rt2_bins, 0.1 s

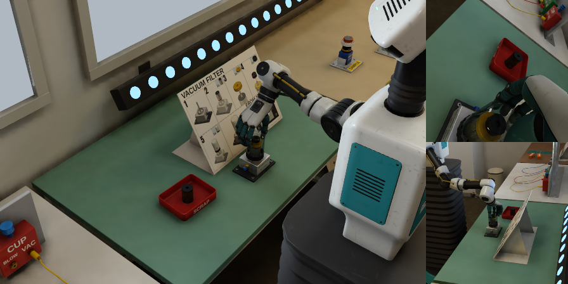R 511 -320 118, 0 0 -100, 13 99 -1, 51, tips 15 14 124, 22 80 125, 4 79 125, -13 74 121, -27 76 109. Base. Camera -227 793 1161, 50 -60 -62, -77 -64 0

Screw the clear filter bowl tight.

0 128 128 128 128 127 92 160 128 129 128 128 128 128 128 128 128 128 128 128 128 128 128 128 128 128
